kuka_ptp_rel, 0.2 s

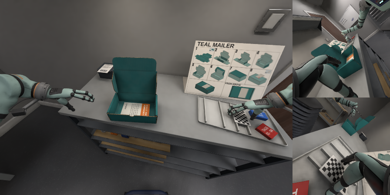R joints 33 58 21 79 139 -139 -15, 481 -468 864, 0 0 -100, 33 94 0, 81, tips 13 -8 104, 18 87 105, 3 87 105. L joints 32 69 2 104 144 -87 -24, 486 279 944, 10 -36 -93, -25 89 -38, 81, tips 13 10 103, 18 -90 104, 3 -90 105. Torso joints 156. Base. Head 0 31. Camera 210 0 1270, 70 0 -71, 0 -100 0

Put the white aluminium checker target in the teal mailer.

R: GRIP(76.2)
R: SET_thumb({thumb_x 0.0, thumb_y 3.4, thumb_z 0.1})
R: SET_index({index_x 0.0, index_y -4.1, index_z -0.1})
R: SET_middle({middle_x 0.0, middle_y -4.3, middle_z -0.1})
